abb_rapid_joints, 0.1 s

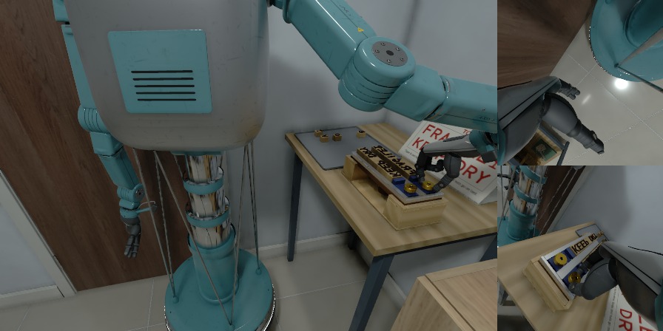R joints -54 21 78 66 94 -97 -119, -116 -580 901, 0 0 -100, 86 51 0, 9, tips 14 29 124, 15 62 125, 7 45 63. L joints -10 5 -8 25 -6 -32 28, -74 278 542, -82 -3 -57, -54 -29 79, 96, tips 15 12 123, 21 -106 124, 4 -106 125. Torso joints 417. Base. Camera -648 -204 1268, 85 8 -52, 8 -100 -3
T_ROB_R: MoveAbsJ [-53.9,20.8,78.1,65.6,93.9,-96.8,-119.1], vmax, fine, tool0;
T_ROB_R: g_MoveTo 9.4;
T_ROB_R: Set_thumb [14.3,28.9,123.7];
T_ROB_R: Set_index [15.3,62.1,125.2];
T_ROB_R: Set_middle [6.8,44.6,63.0];
T_ROB_L: MoveAbsJ [-9.9,4.5,-8.3,24.7,-6.4,-31.7,27.9], vmax, fine, tool0;
T_ROB_L: g_MoveTo 96.0;
T_ROB_L: Set_thumb [15.2,12.0,123.1];
T_ROB_L: Set_index [21.2,-105.7,124.2];
T_ROB_L: Set_middle [4.1,-106.2,125.3];
Set_torso [417.3];
Set_base [0.0,0.0,0.0];

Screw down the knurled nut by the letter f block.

T_ROB_R: MoveAbsJ [-53.2,15.7,81.0,70.4,94.4,-92.0,-108.4], vmax, fine, tool0;
T_ROB_R: g_MoveTo 0.0;
T_ROB_R: Set_thumb [18.8,47.2,117.7];
T_ROB_R: Set_index [18.2,43.5,118.4];
T_ROB_R: Set_middle [6.8,44.7,62.9];
T_ROB_L: MoveAbsJ [-9.7,4.5,-8.3,24.3,-6.3,-31.5,27.8], vmax, fine, tool0;
Set_base [0.0,0.1,0.0];
